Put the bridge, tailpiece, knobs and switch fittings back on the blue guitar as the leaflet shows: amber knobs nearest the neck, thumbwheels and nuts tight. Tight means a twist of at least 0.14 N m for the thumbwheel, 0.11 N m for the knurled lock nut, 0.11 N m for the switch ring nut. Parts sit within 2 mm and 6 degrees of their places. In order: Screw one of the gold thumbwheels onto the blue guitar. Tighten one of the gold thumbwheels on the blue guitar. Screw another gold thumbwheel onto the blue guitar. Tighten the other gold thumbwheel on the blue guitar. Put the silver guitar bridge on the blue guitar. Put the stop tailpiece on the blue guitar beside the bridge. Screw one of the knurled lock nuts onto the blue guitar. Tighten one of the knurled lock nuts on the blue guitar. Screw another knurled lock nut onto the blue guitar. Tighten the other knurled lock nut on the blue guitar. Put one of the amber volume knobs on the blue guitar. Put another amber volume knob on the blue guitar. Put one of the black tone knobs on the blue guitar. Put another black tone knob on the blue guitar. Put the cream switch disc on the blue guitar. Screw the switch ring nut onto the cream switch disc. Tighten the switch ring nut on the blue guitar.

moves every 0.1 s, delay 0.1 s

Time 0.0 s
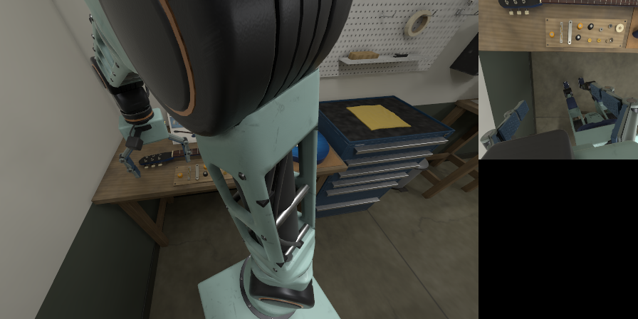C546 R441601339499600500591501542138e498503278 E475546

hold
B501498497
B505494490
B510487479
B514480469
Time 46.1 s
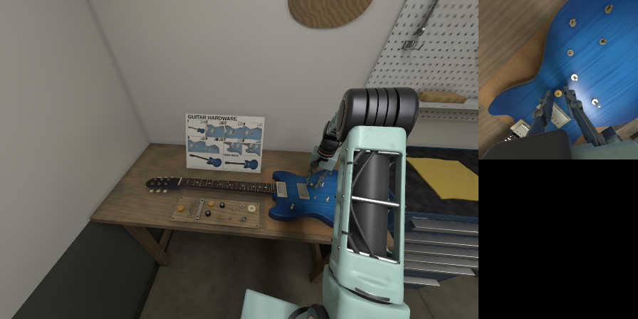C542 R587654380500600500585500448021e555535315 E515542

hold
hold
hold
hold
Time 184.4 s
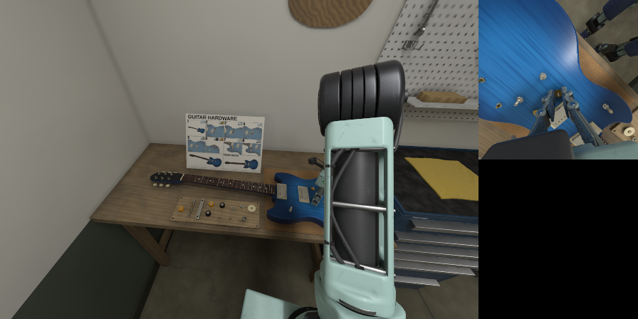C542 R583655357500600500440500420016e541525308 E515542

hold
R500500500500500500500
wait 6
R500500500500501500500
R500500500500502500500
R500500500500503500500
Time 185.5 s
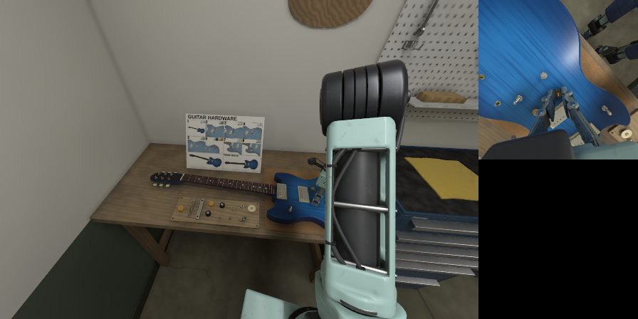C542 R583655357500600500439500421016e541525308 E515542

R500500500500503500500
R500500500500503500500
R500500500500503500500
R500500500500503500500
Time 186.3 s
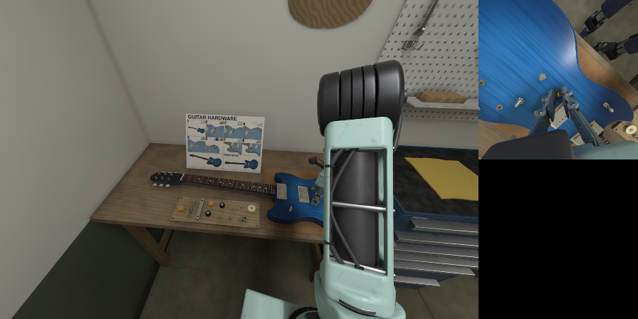C542 R583655357500600500433500425016e540525308 E515542

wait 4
R500500500500500500492
hold
hold
R500500500500502500500
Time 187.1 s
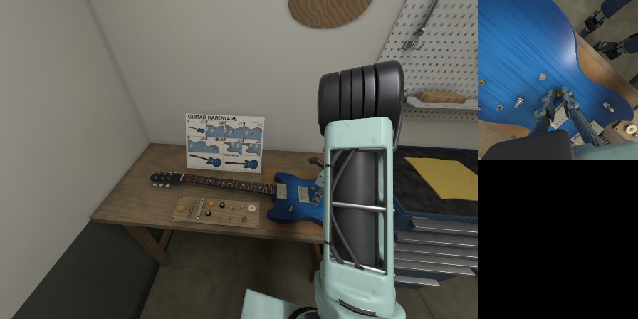C542 R583655357500600500433500425016e540526308 E515542

R500501500500503500500
R500501500500504500500
R500501501500504500500
R500501501500504500500
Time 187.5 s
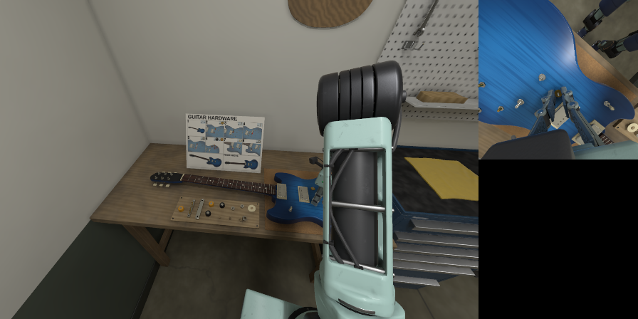C542 R583655357500600500430500428016e540526309 E515542

R500501500500504499500
R500501501500504499500
R500502501500504500500
R501501501500503500500
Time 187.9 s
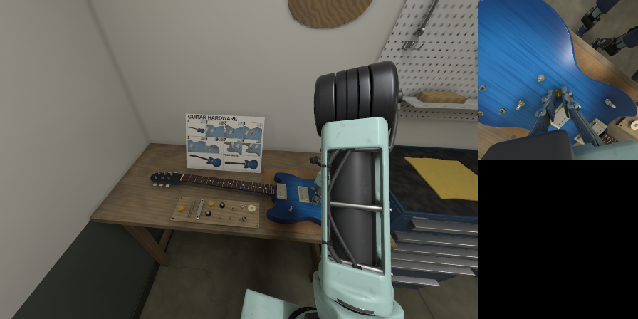C542 R583655357500600499427500432016e539526309 E515542

R501501501500503500500
hold
R501501501500502500500
R501501500500502500500
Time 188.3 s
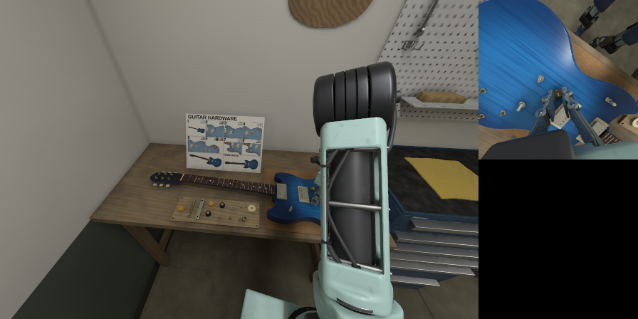C542 R584655357500600499425500433016e539526309 E515542

hold
R501501501500502500500
R501501501500503500500
hold
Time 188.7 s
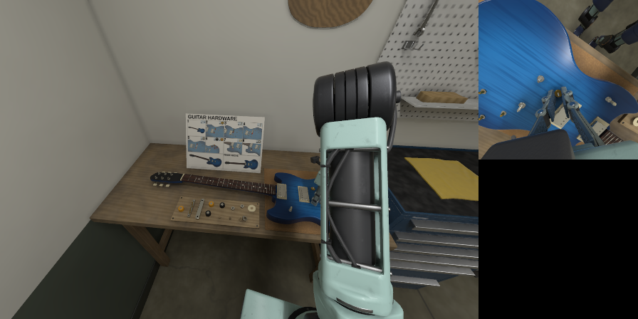C542 R584655357500600499424499435016e539526309 E515542

hold
R500501501501502499500
hold
R501501501500503500500
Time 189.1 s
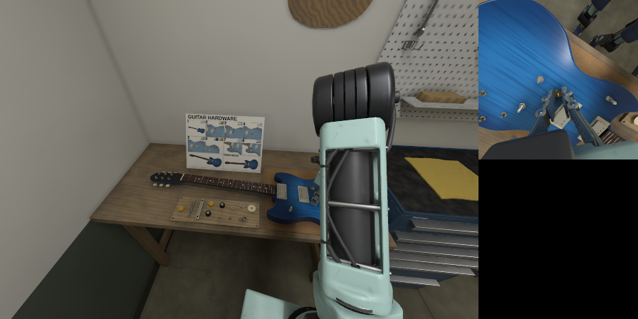C542 R583655357500600500423500436016e539526309 E515542

R501501501500504500500
R501501501500504500500
R501500501500504500500
R501500501500504500500
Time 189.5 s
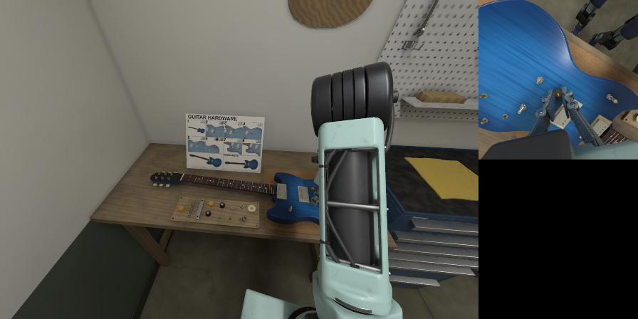C542 R584655357500600499421499439016e539526309 E515542

hold
hold
R500500501500502500500
hold
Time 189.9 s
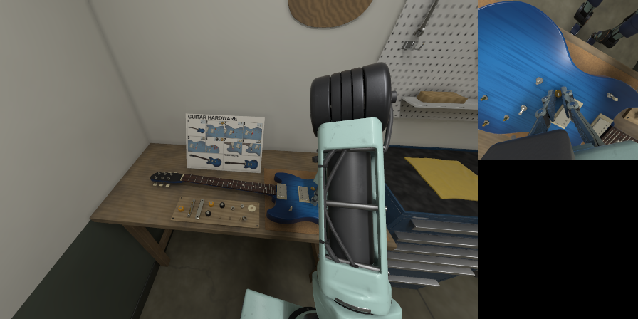C542 R584655357500600499419499441016e538527309 E515542

R500500500501502500500
R500500500501503500500
R500500500500504500500
R500500500499504500500
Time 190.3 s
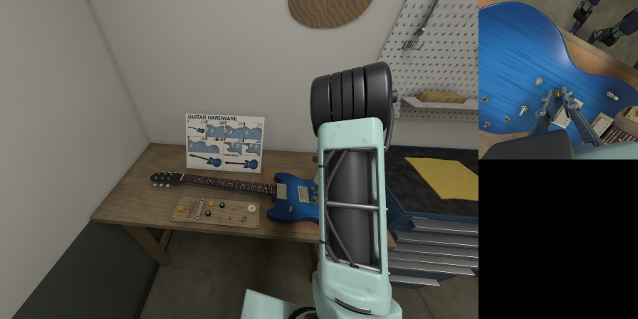C542 R583655357500600500417500444016e538526309 E515542

R500500500500504500500
hold
hold
hold
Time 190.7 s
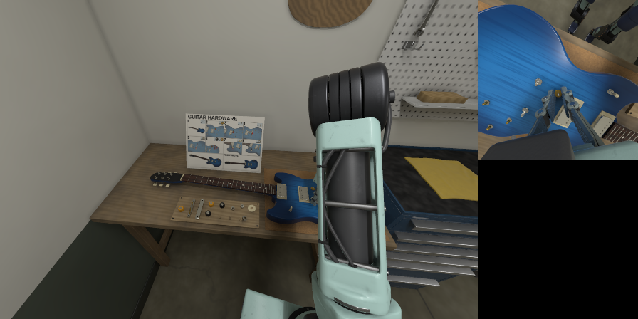C542 R583655357500600500415500447016e538527309 E515542

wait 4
R500500500500502500500
R500501500500504500500
R500500500500504500500
R500500500500504499500
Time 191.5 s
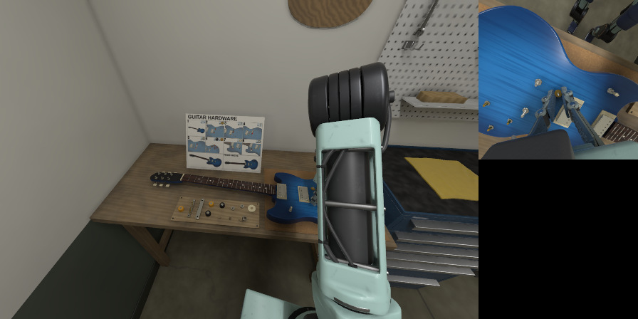C542 R584655357500600500413500450016e538527309 E515542

R500500500500504500500
R500501501500504500500
R500501501500504500500
R500500501500503500500
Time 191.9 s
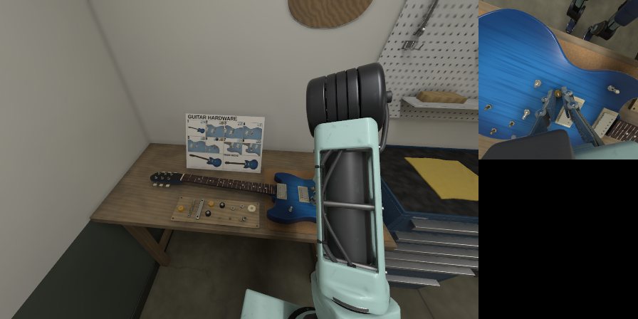C542 R583655357500600500411500454016e537527310 E515542

R500500500500503500500
R500500500500504500500
R500500500500504500500
R500500500500504500500
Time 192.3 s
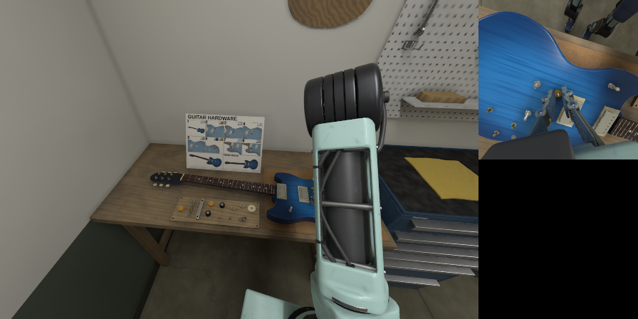C542 R584655357500600500409500459016e537527310 E515542

R501500500500504500500
R501500500500503500500
R501500501500503500500
R501500501500504500500
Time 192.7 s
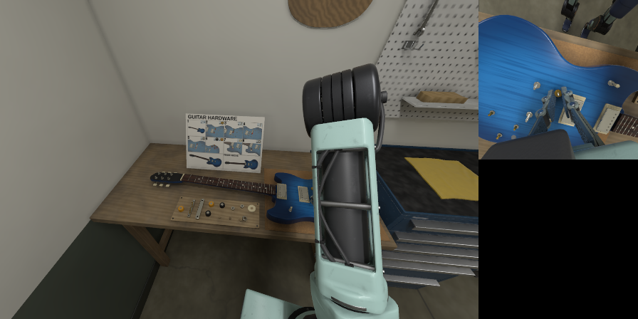C542 R584655357500600500407500463016e536527310 E515542

R500500501500504500500
R500500500500503499500
hold
hold
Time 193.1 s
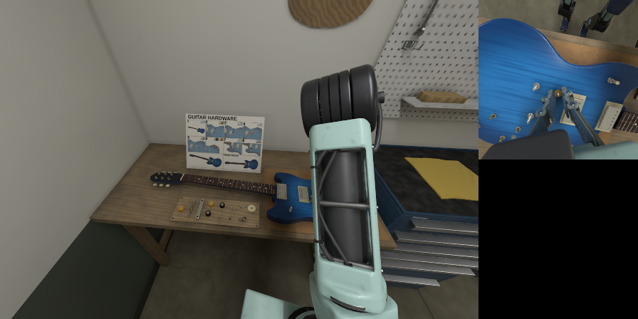C542 R584655357500600499405500468016e536528310 E515542

hold
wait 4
R500500500500501500500
R500500500500502500500
R500500500500502500500
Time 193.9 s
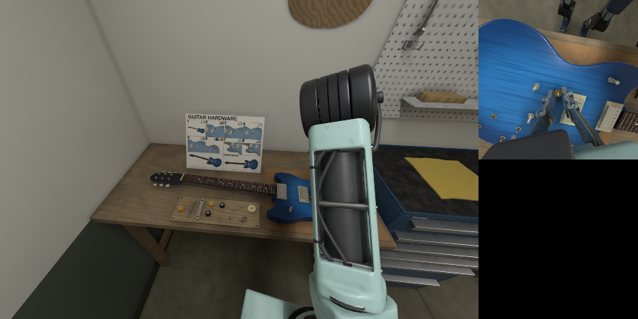C542 R584655357500600499405500469016e535528310 E515542

R500500500500502500500
R500500500500502500500
hold
R500500500500501500500
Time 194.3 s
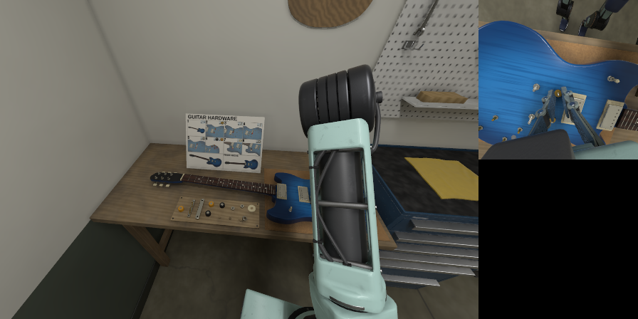C542 R584655357500600499404500471016e535528310 E515542

R500500501500501500500
R500500501500501500500
R500500501500501500500
hold
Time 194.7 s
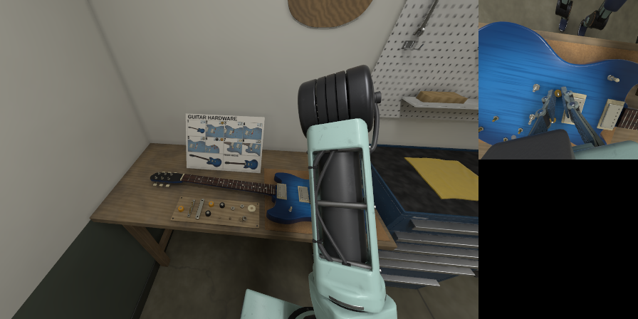C542 R584655357500600499404500473016e535528311 E515542

hold
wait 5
R500500500500501500500
R501500500500502500500
R501501500500502500500
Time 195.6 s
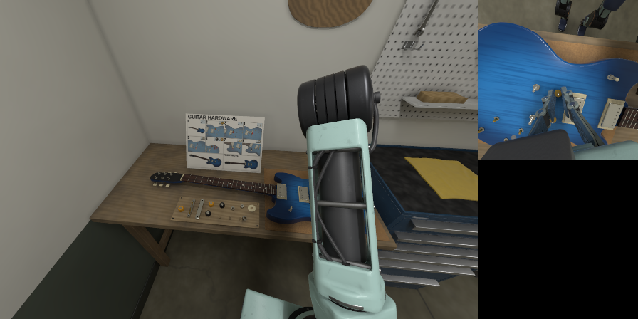C542 R584655357500600499403500474016e535528311 E515542

R501501500500502500500
R501500500500502500500
R501500500500502500500
R500500501500502500500
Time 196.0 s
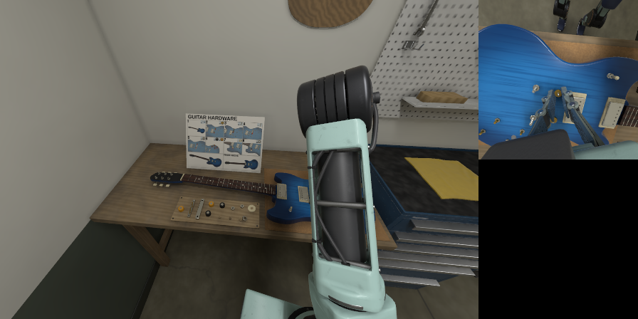C542 R584655357500600499403499476016e535528311 E515542

R500500501500502500500
hold
R501500500
hold
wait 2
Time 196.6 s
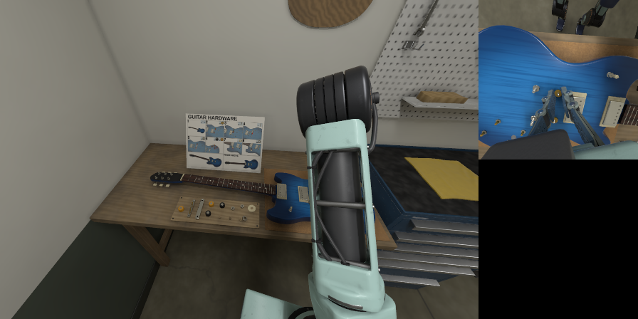C542 R584655357499600499402499478016e535528311 E515542

R501500500500501499500
hold
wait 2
R500500500500501500500
R500500500500502500500
